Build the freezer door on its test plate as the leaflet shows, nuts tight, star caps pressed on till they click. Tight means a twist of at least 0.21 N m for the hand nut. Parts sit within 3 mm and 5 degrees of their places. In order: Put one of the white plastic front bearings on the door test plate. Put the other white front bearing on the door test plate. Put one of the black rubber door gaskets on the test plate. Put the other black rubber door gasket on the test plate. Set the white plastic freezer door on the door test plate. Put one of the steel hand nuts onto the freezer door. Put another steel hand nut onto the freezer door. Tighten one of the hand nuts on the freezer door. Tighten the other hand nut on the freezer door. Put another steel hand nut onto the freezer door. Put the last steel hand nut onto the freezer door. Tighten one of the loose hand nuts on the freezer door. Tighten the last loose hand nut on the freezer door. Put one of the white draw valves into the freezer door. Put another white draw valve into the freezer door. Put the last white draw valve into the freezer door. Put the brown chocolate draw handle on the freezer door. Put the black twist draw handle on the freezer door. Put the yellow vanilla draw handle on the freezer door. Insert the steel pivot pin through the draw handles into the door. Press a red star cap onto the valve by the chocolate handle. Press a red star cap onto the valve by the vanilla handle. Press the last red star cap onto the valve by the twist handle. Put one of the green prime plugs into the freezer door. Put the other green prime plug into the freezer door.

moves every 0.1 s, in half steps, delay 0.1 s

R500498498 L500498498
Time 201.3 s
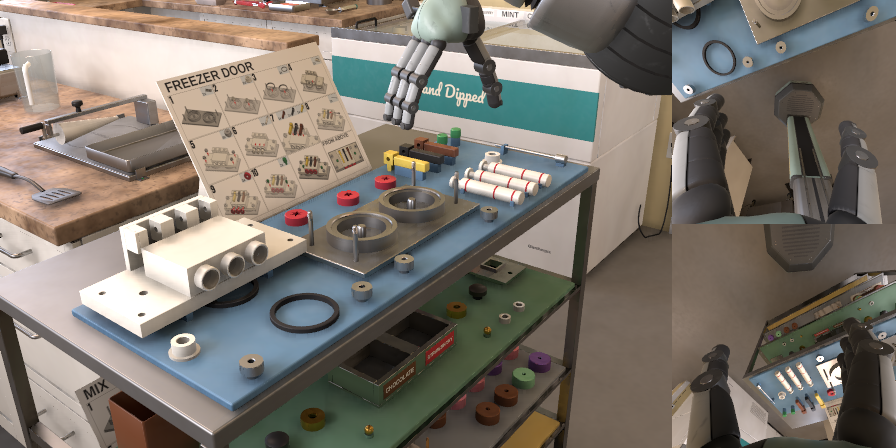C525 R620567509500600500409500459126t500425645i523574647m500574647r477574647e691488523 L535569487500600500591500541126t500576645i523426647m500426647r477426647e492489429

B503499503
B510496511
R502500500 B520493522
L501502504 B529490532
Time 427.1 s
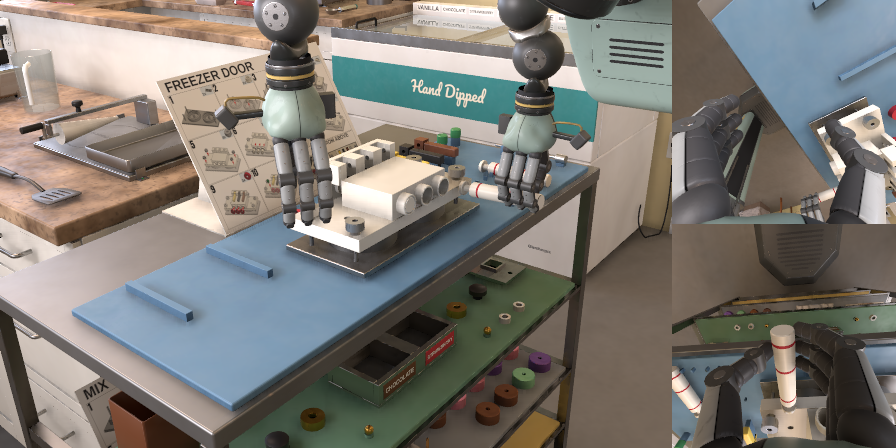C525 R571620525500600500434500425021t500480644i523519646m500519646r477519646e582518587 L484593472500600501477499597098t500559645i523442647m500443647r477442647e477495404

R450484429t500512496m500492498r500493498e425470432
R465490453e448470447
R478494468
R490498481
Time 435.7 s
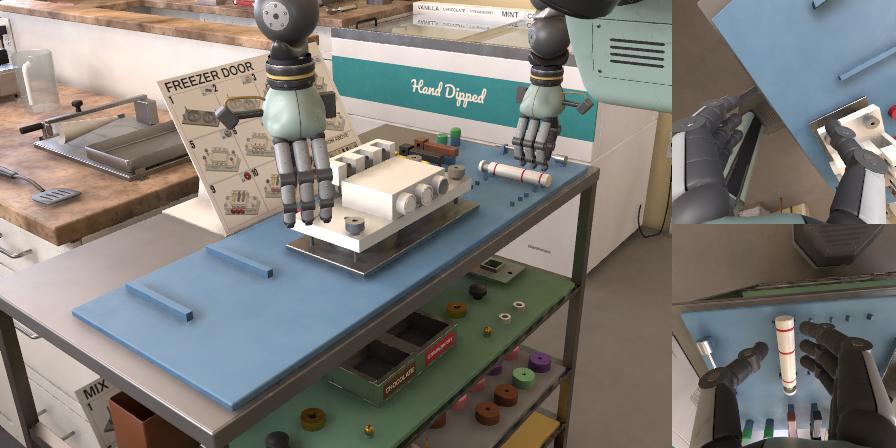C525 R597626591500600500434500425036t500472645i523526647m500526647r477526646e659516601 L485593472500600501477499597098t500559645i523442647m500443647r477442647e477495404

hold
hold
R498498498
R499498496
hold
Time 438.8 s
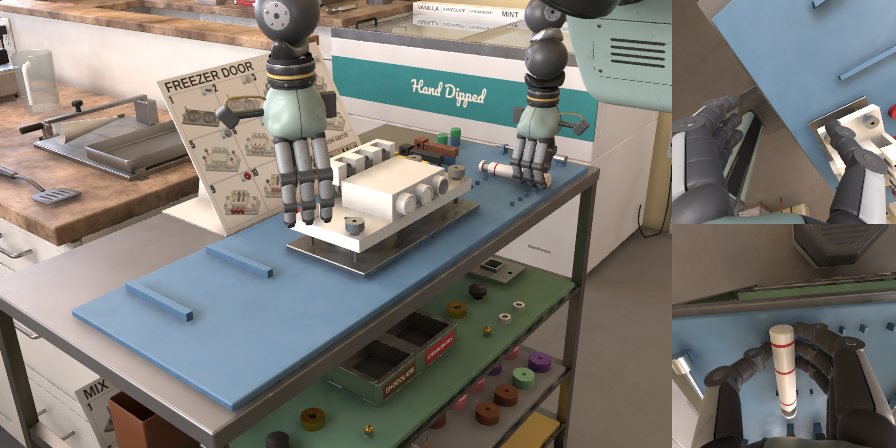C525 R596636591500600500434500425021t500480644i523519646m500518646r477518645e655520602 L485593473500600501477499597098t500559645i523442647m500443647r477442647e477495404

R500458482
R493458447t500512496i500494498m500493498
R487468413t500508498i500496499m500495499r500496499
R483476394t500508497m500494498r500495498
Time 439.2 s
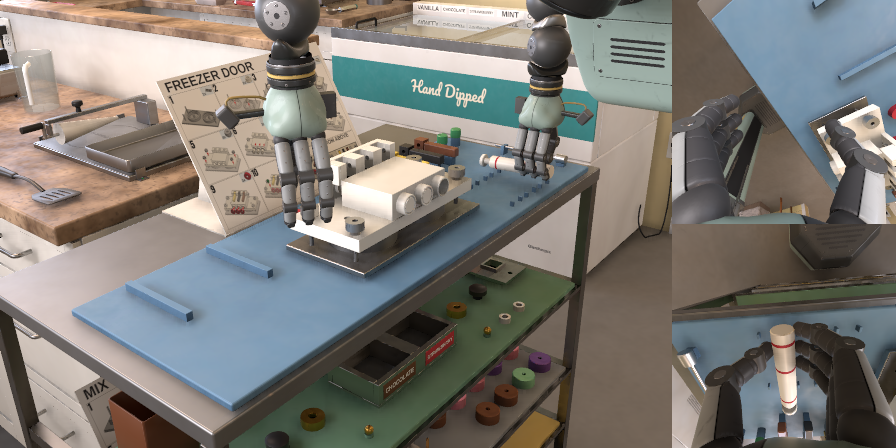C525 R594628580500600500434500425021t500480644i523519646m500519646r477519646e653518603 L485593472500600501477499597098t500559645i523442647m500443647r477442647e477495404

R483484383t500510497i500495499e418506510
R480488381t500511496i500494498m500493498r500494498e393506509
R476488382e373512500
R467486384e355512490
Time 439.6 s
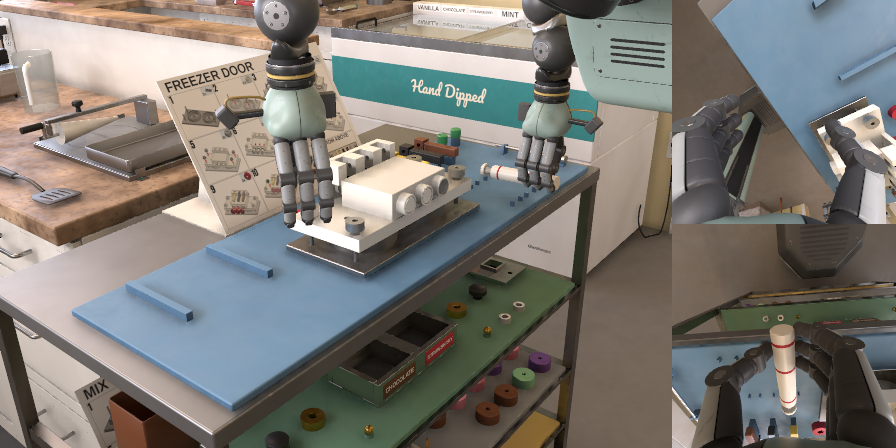C525 R589625554500600500434500425021t500480644i523518646m500518646r477519646e631520604 L485593472500600501477499597098t500559645i523442647m500443647r477442647e477495404

R458482388498500500500e347512471
R449480392e343506452
R443478399e348486439
R443480415e371470434
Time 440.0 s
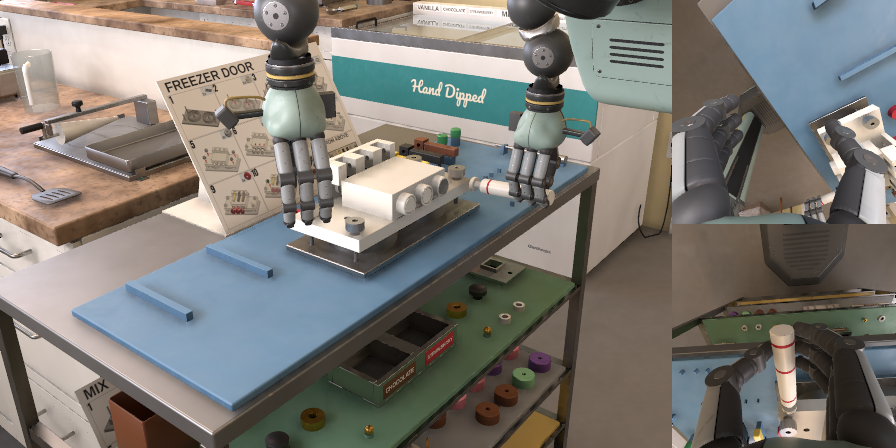C525 R578621531500600500434500425021t500480644i523518646m500518646r477519646e596521595 L484593472500600501477499597098t500559645i523442647m500443647r477442647e477495404

R450482431e405474441
R466486451t500510497i500495499e442486458
R480490469
R490494481
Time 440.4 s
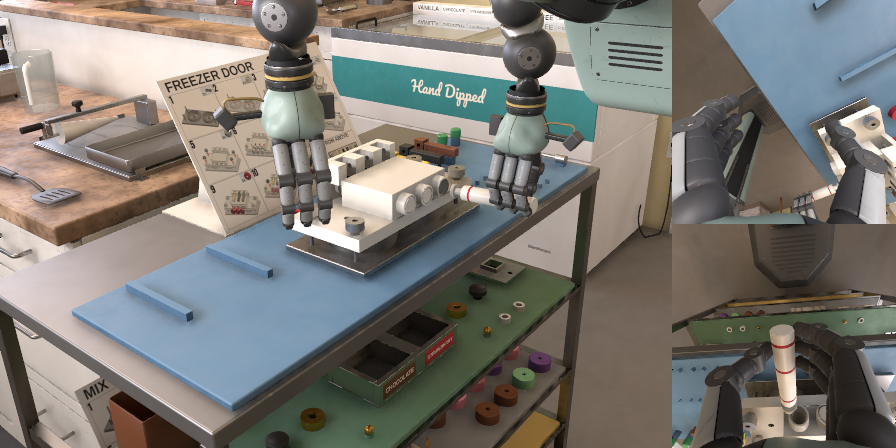C525 R569618520500600500434500425021t500480644i523518646m500518646r477519646e582517586 L484593472500600501477499597098t500559645i523442647m500443647r477442647e477495404

R494498488
R499498494
hold
Rt500509497m500494498r500495498
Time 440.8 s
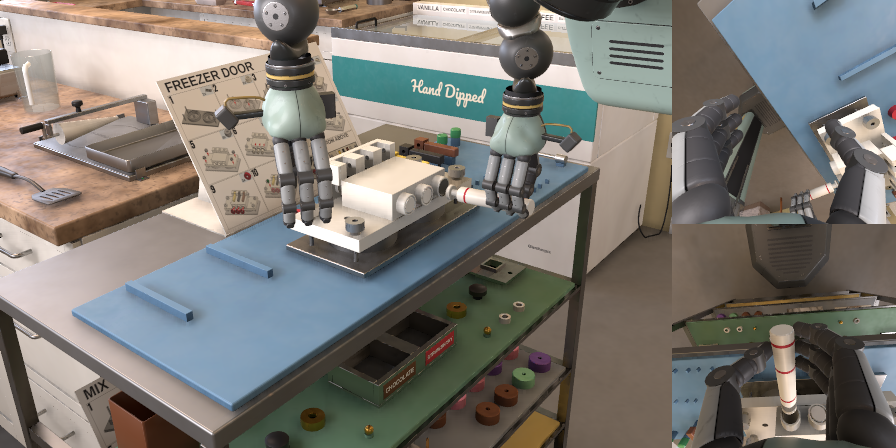C525 R568618518500600500434500425021t500480645i523518646m500518646r477519646e578517583 L484593472500600501477499597098t500559645i523442647m500443647r477442647e477495404

Ri500496499
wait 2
R504500501
R503500503
hold
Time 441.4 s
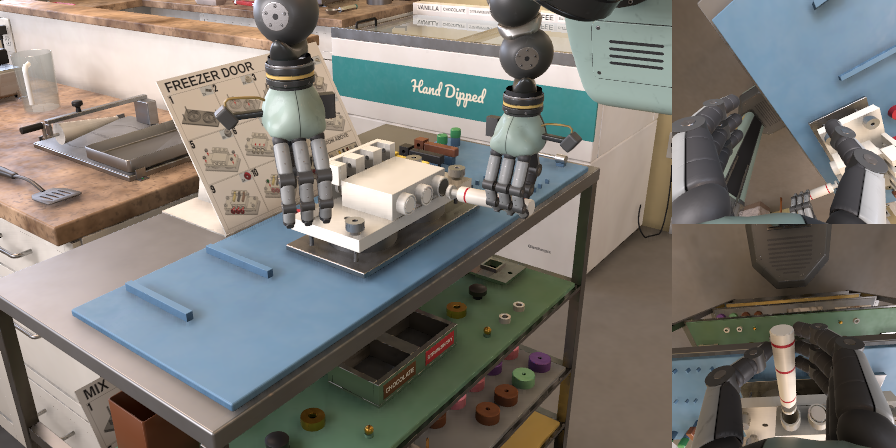C525 R568618518500600500434500425021t500480645i523519646m500518646r477518646e579517583 L484593472500600501477499597098t500559645i523442647m500443647r477442647e477495404

R504498501
hold
hold
R498498502505498505500e486490491
R491498504508498510500e478480481
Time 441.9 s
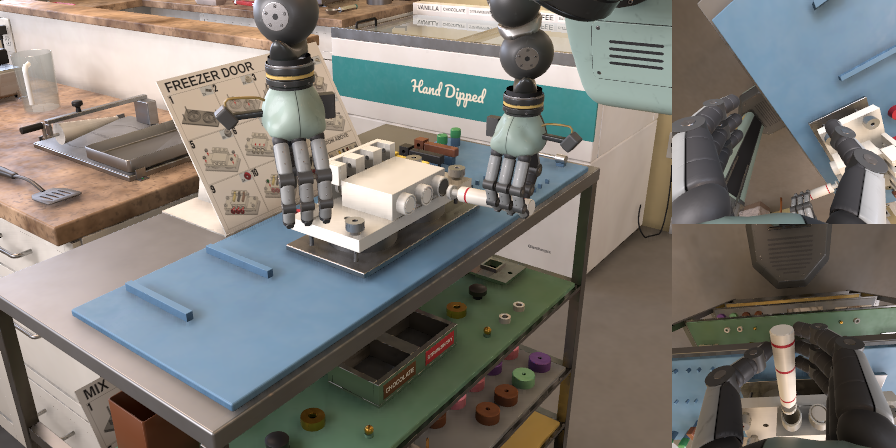C525 R568618518500600500434500425021t500480645i523519646m500518646r477518646e579517584 L484593472500600501477499597098t500559645i523442647m500443647r477442647e477495404

R488498508506500508500e487476487
R487498511e498478498
R486498517e512484511
R481498522e517488516
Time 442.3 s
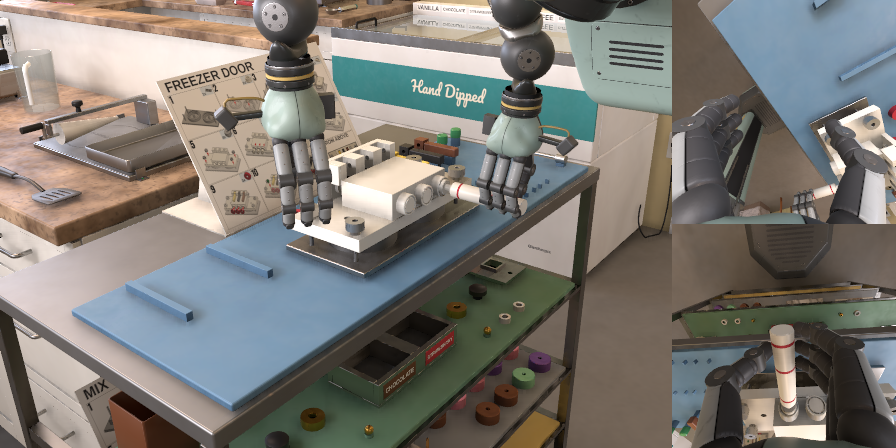C525 R564618520496600504434500424019t500481644i523518646m500517646r477517645e577512581 L484593472500600501477499597098t500559645i523442647m500443647r477442647e477495404

R471498528
R463498535t500507498i500496499m500495499r500496499
R456498539
R458498540t500507498i500496499m500495499r500496499
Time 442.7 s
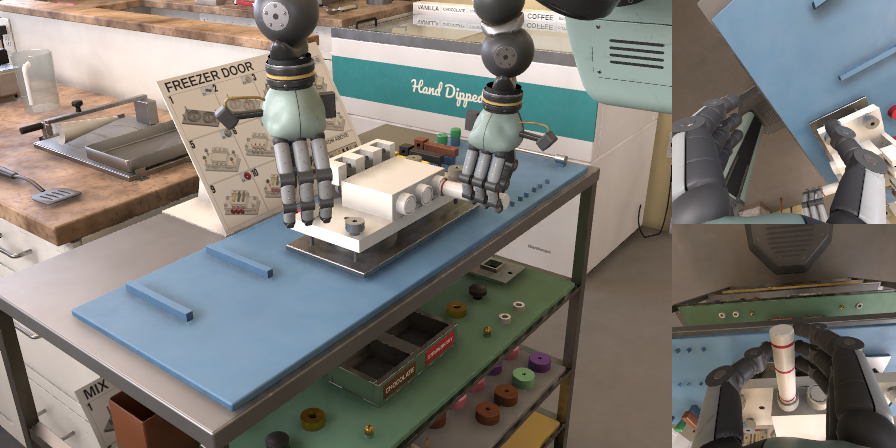C525 R557618527496600504434500425021t500480645i523518646m500518646r477518646e581510585 L484593472500600501477499597098t500559645i523442647m500443647r477442647e477495404

R468498532t500506498i500497499m500496499r500497499
R478498524
R486498515t500505499e512508511
R493498511
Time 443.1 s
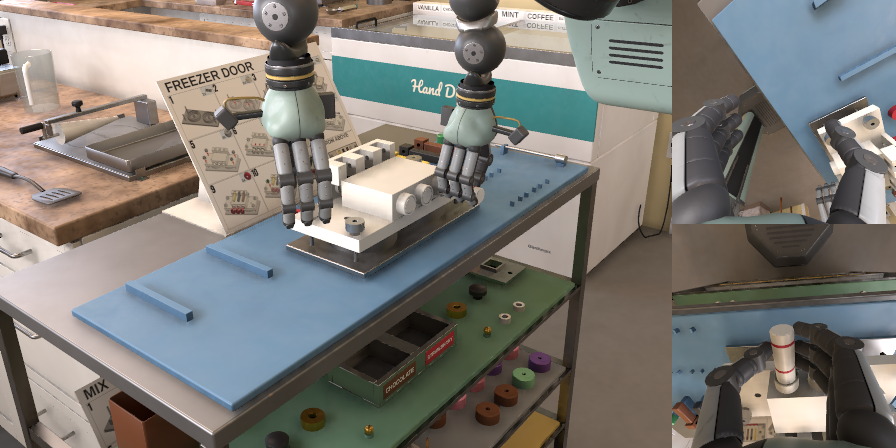C525 R550618533496600504434500424021t500479645i523519647m500518646r477519646e584510587 L484593472500600501477499597098t500559645i523442647m500443647r477442647e477495404

hold
R502498502
Rt500506498
Rt500505498i500498499
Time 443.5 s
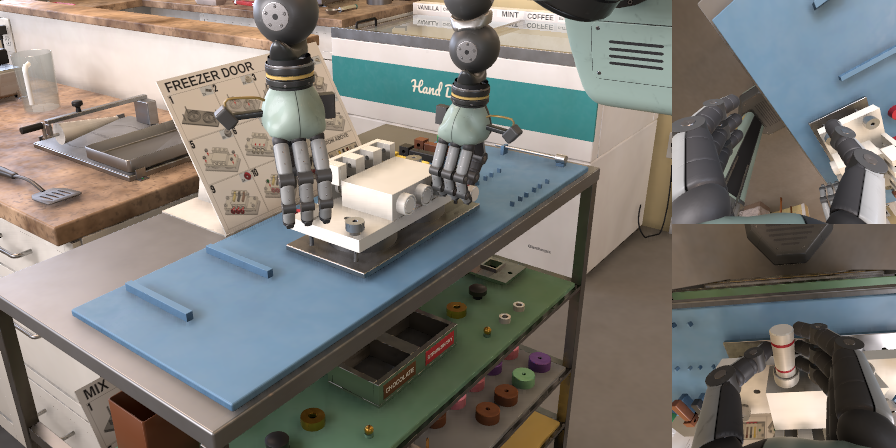C525 R549618534496600504434500424022t500479645i523519647m500518646r477519646e584511587 L484593472500600501477499597098t500559645i523442647m500443647r477442647e477495404

Rt500504499i500498500m500497500r500498500
Rt500501500i500499500m500499500r500499500
Rt500499500i500501500m500500499r500500499
Rm500500499r500500499
Rt500499500m500501500r500501500
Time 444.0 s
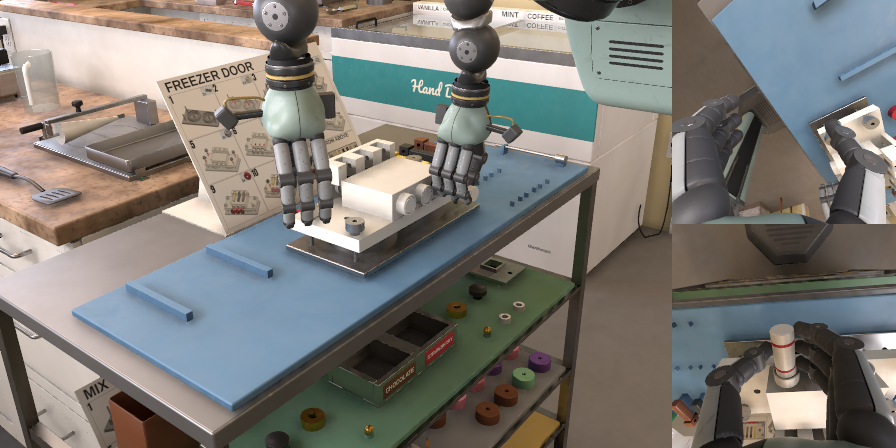C525 R549618534496600504434500425024t500478645i523520647m500520647r477520646e584511587 L484593472500600501477499597098t500559645i523442647m500443647r477442647e477495404

Rt500499500i500501500m500501500r500501500
Rt500497500i500503500m500503500r500503500
Rt500495500i500504500m500504500r500504500
Ri500504500m500504500
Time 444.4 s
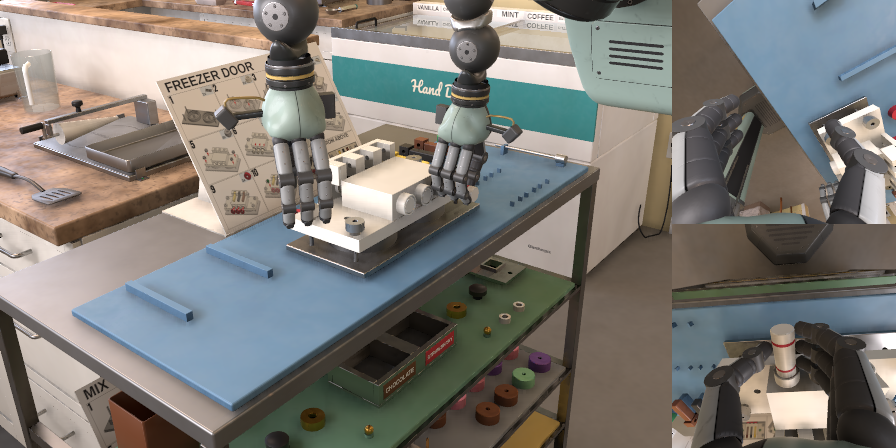C525 R549618535496600504434500425028t500476645i523522647m500522646r477522646e584511587 L484593472500600501477499597098t500559645i523442647m500443647r477442647e477495404

hold
R507498497t500499500r500501501
R520498484498500500500
R538498470497500497500
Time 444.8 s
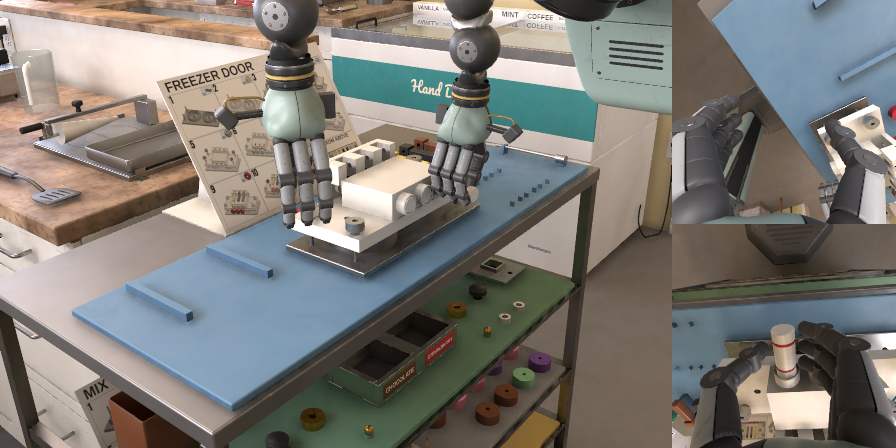C525 R550618534496600504434500425034t500473645i523525647m500525647r477525646e584511587 L484593472500600501477499597098t500559645i523442647m500443647r477442647e477495404

R553496457497500495500
R561496456497500497500
R555498486502500502500
R540500523508502510500e516496512
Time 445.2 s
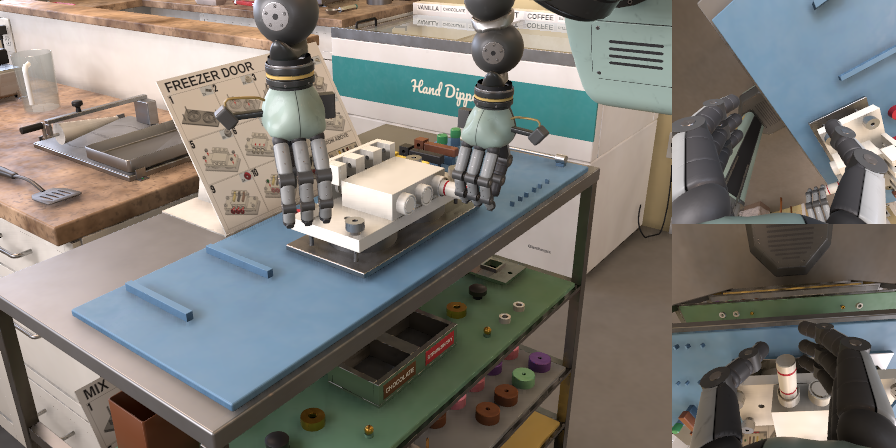C525 R561617525498600501435500424034t500473645i523525647m500525647r477525647e583513587 L484593472500600501477499597098t500559645i523442647m500443647r477442647e477495404

R506502538513502515500e509490506
R475504539514500518500
R461504536514500518500
R460504534515500516500
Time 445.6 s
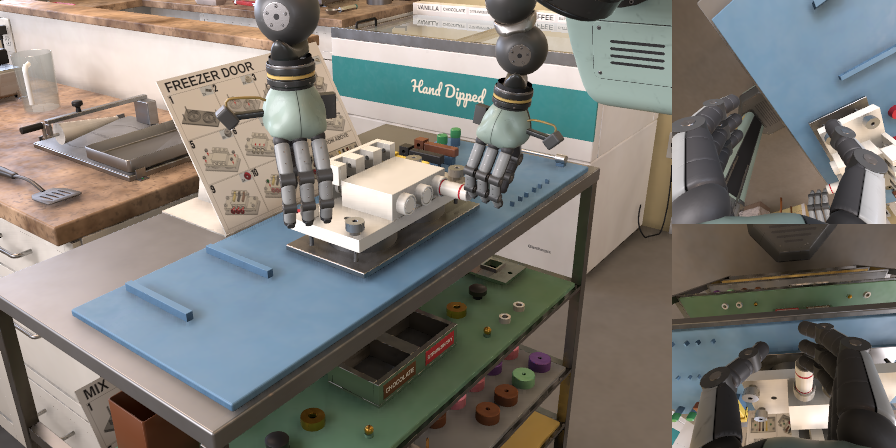C525 R559618534486598511434499425034t500473645i523525647m500525647r477525647e584512587 L485593472500600501477499597098t500559645i523442647m500443647r477442647e477495404

R470502526510500510500
R480500518505500505500
R489500512
R494500507
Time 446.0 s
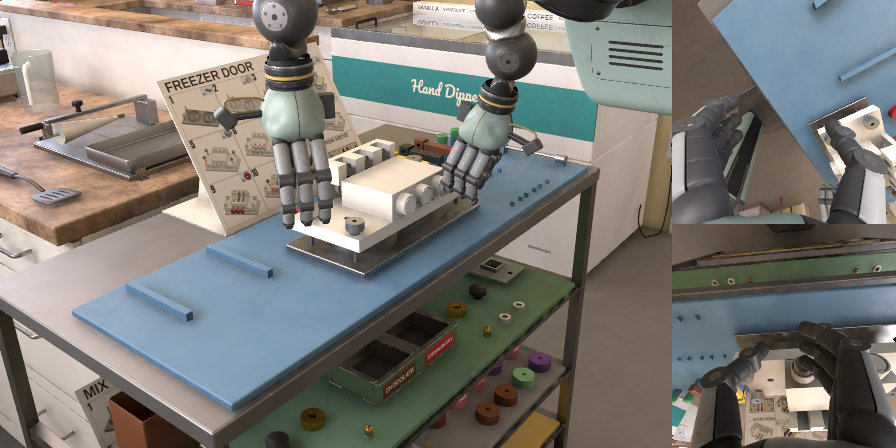C525 R553618539480596517434500425034t500473645i523525647m500525647r477525647e584512587 L484593472500600501477499597098t500559645i523442647m500443647r477442647e477495404

R497498503
hold
Rr500501500
hold
R504496501
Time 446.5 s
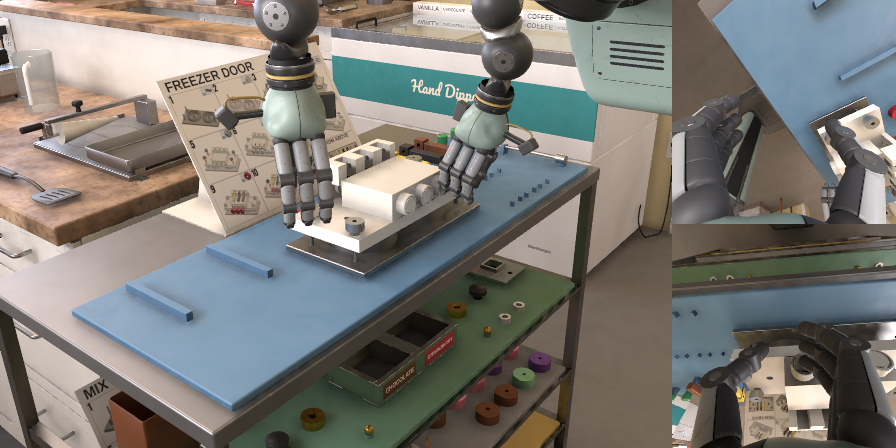C525 R552618540480596517434500425034t500473645i523525647m500525647r477524647e584512587 L484593472500600501477499597098t500559645i523442647m500443647r477442647e477495404

R518484500495500495500
R537472500490500490500t500503500i500498500m500498500r500498500
R542464514488500489500t500504499m500499500r500499500
R536462533490500490500t500507498i500496499m500497499r500497499e573464541
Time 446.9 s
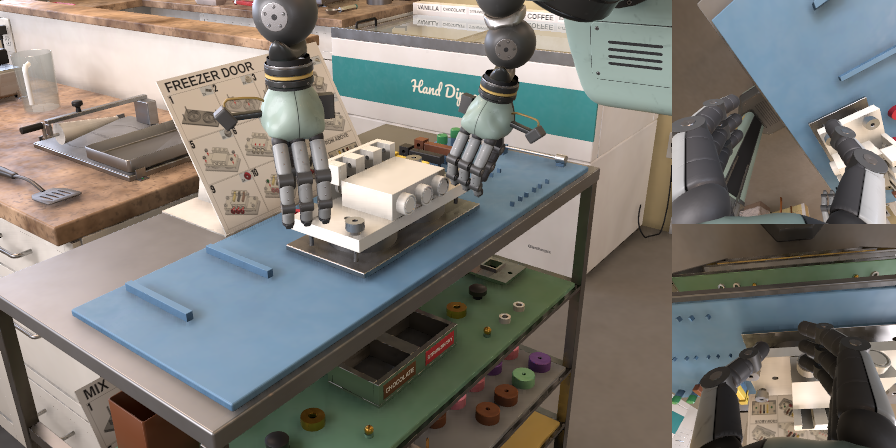C525 R558613541486598512434499425032t500475645i523524647m500524647r477524647e591508592 L484593472500600501477499597098t500559645i523442647m500443647r477442647e477495404

R519474570492500492500t500502500i500499500m500499500r500499500e593474544
R502490607493500494500t500499500r500499500e611488546
R493498621493500496500e605498536
R489496623494500499500e587498524
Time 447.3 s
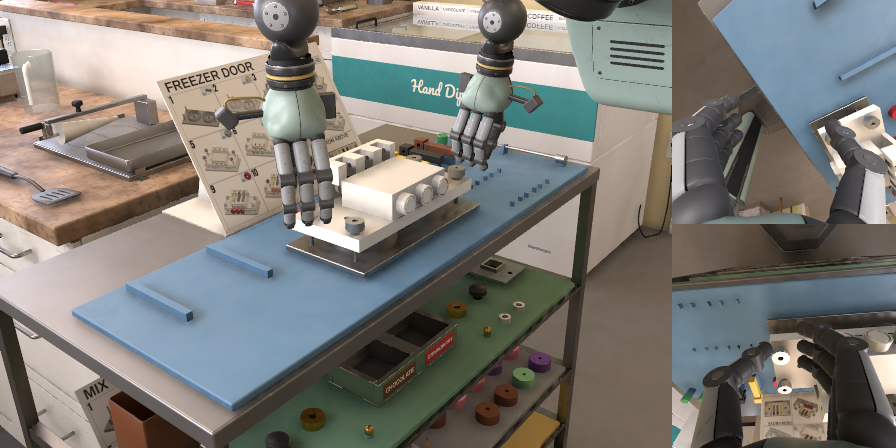C525 R559610558490599506434498425029t500477645i523523647m500523646r477523646e608504599 L485593472500600501477499597098t500559645i523442647m500443647r477442647e477495404

R491498621494500499500
R491498621494500499500
R491498623497502497500
R493500623497502497500
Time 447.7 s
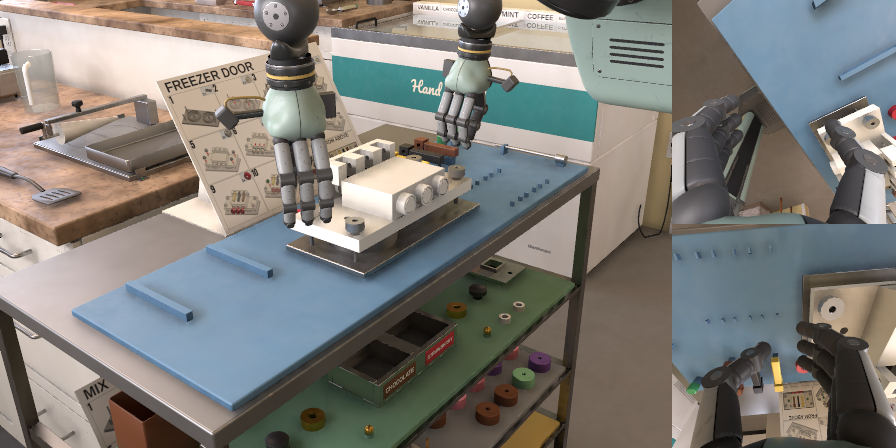C525 R557610585492600501434495425030t500476645i523523647m500523646r477523646e625504603 L485593472500600501477499597098t500559645i523442647m500443647r477442647e477495404

R491502621496500499500e500502500
R489502621496500499500e484500498
R489500621497500497500e466504496
R495506614497500497500e458510495
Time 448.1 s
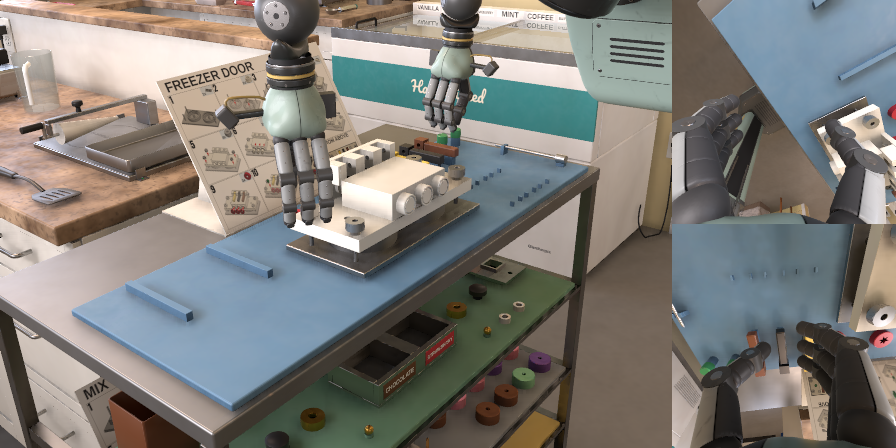C525 R554611615494600497434494426030t500475645i523523647m500523646r477523646e624505603 L485593472500600501477499597098t500559645i523442647m500443647r477442647e477495404

R495524585498500500500e456524494
R496542552500500500500e467544499
R499544524500500500500
R503536505
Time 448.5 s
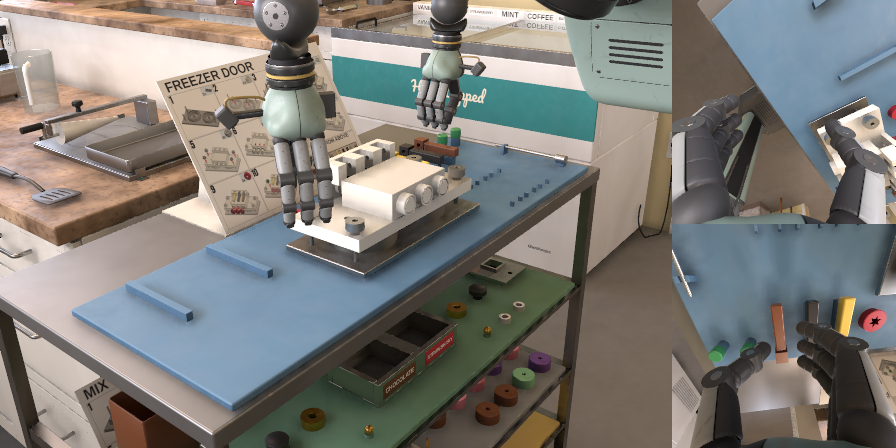C525 R553618629495600495434493426030t500475645i523523647m500523646r477523646e617512603 L485593473500600501477499597098t500559645i523442647m500443647r477442647e477495404

R502522498
R502512498
R500506498
hold
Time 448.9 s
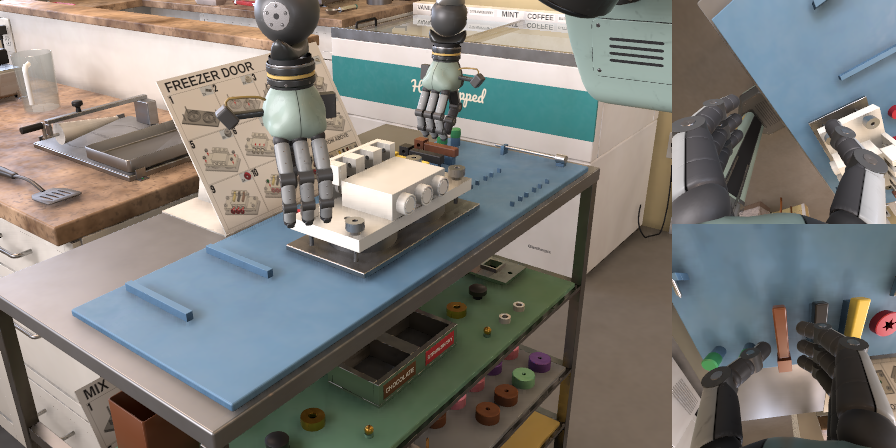C525 R553622629495600495434493426030t500475645i523523647m500523646r477523646e616514602 L485593472500600501477499597098t500559645i523442647m500443647r477442647e477495404

hold
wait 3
R503496497
hold
hold
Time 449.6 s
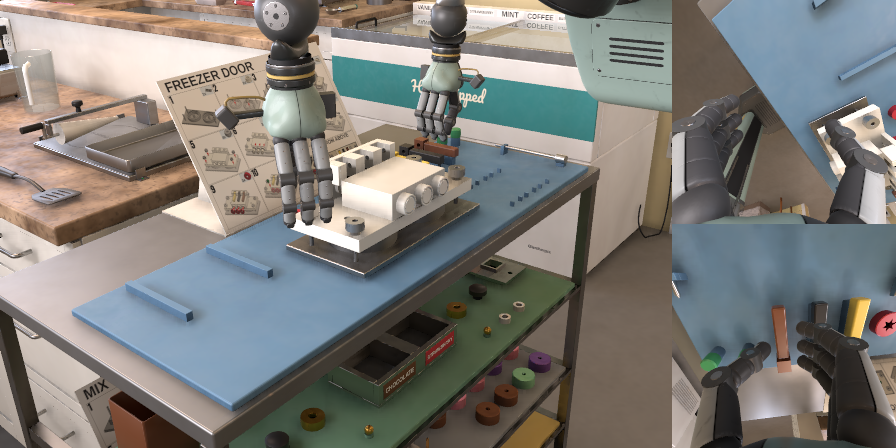C525 R553622629495600495434493426030t500475645i523523647m500523646r477523646e617514603 L485593472500600501477499597098t500559645i523442647m500443647r477442647e477495404

R500498498
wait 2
R504518501
R504536501
R504540499
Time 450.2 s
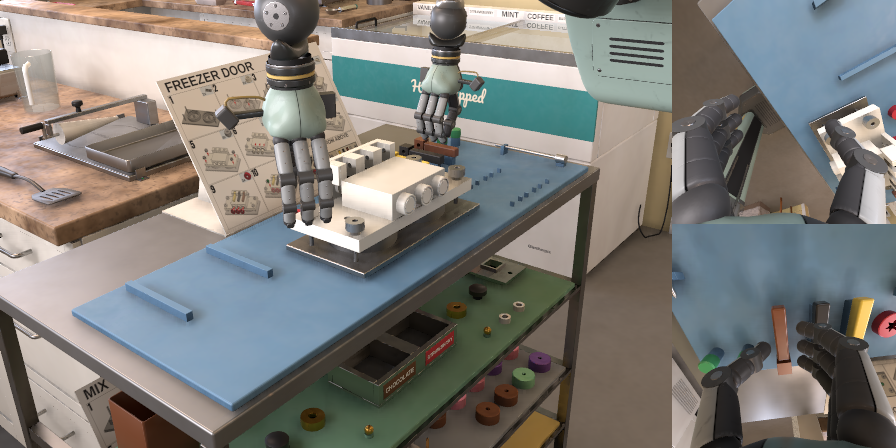C525 R553626629495600495434493426030t500475645i523523647m500523646r477523646e615517602 L485593472500600501477499597098t500559645i523442647m500443647r477442647e477495404

R502530500500500500500
R502520498
R504512499
hold
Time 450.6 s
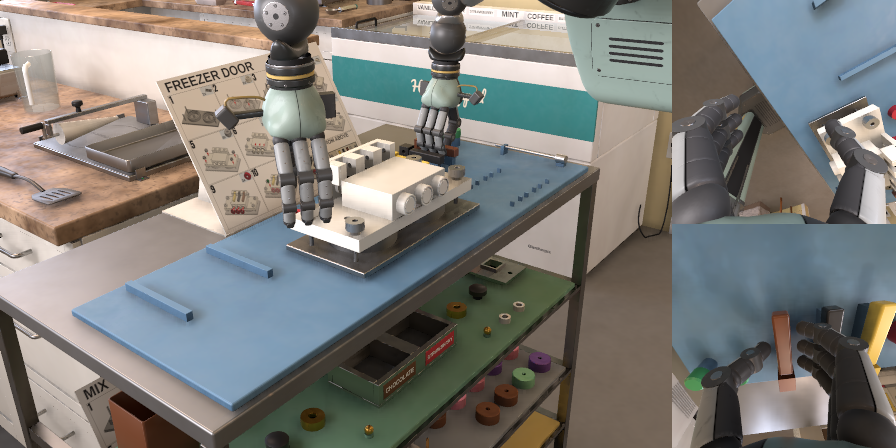C525 R553631629495600495434493426030t500475645i523523647m500523646r477523646e614520602 L485593472500600501477499597098t500559645i523442647m500443647r477442647e477495404

hold
Rt500501500i500498500m500499500r500499500
Rt500505500i500494500m500495500r500496500
Rr500496500
Rt500505500i500494500m500495500r500496500
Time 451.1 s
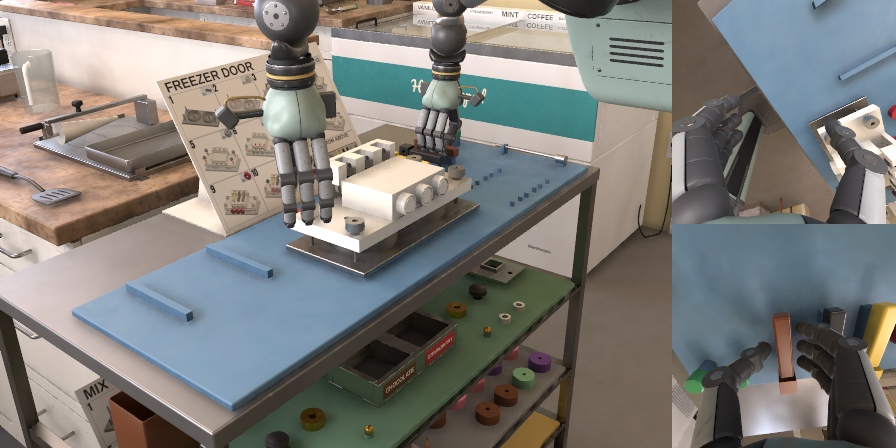C525 R554632629495600495434493426025t500478645i523520647m500521646r477521646e614520602 L485593472500600501477499597098t500559645i523442647m500443647r477442647e477495404

Rt500505500i500495500m500495500r500496500
Rt500505500m500495500r500496500
Rr500496500
Rt500504499i500497499m500499500r500499500
